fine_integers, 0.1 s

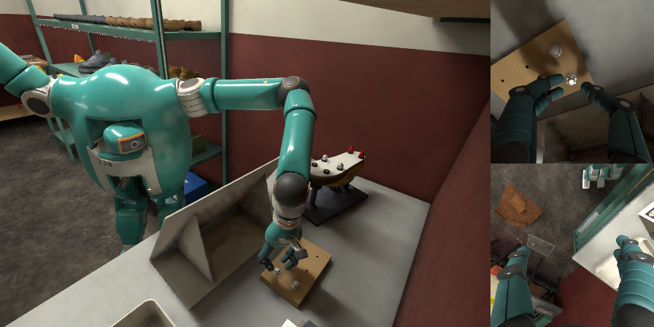R 365 -306 467, 0 0 -100, 0 100 0, 126, tips 0 -75 146, 12 74 147, -12 74 147. L 447 468 61, 0 0 -100, 27 -96 0, 26, tips 0 22 145, 12 -21 146, -12 -21 147. Base. Camera 850 334 600, -86 8 -51, 7 100 4
36473,-30588,46744,6,31404,-2,12610,0,-7489,14559,1152,7363,14674,-1151,7363,14674,44694,46834,6135,31084,4265,53,2595,0,2211,14491,1151,-2103,14631,-1152,-2085,14653,0,0,0

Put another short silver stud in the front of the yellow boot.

36473,-30590,46756,4,31402,-1,12610,0,-7487,14559,1151,7360,14675,-1152,7360,14675,44649,46791,4673,31089,4253,64,2565,0,2221,14489,1152,-2114,14625,-1152,-2096,14648,3,-3,0
